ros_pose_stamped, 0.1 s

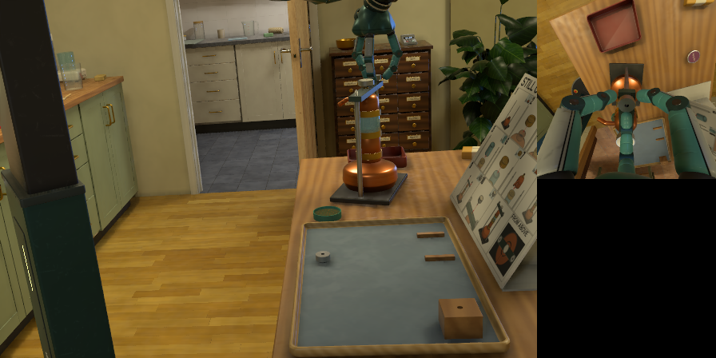R 650 -54 259, 0 0 -100, 12 -99 0, 35, tips 0 -25 152, 23 13 152, -22 13 152. Base. Camera -284 -1184 484, 46 83 -30, 86 -50 -9
pose: {position: {x: 0.6498, y: -0.0536, z: 0.2593}, orientation: {x: 0.998, y: 0.061, z: 0.000, w: 0.000}}
gripper: {position: 0.0350}
thumb: {thumb_x: 0.0000, thumb_y: -0.0255, thumb_z: 0.1522}
index: {index_x: 0.0225, index_y: 0.0130, index_z: 0.1524}
middle: {middle_x: -0.0225, middle_y: 0.0130, middle_z: 0.1525}
base: {forward: 0.0000, left: 0.0000, turn_left: 0.000}

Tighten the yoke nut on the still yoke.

pose: {position: {x: 0.6495, y: -0.0536, z: 0.2591}, orientation: {x: 0.997, y: 0.071, z: 0.000, w: 0.000}}
gripper: {position: 0.0347}
thumb: {thumb_x: 0.0000, thumb_y: -0.0255, thumb_z: 0.1521}
index: {index_x: 0.0229, index_y: 0.0139, index_z: 0.1523}
middle: {middle_x: -0.0225, middle_y: 0.0131, middle_z: 0.1524}
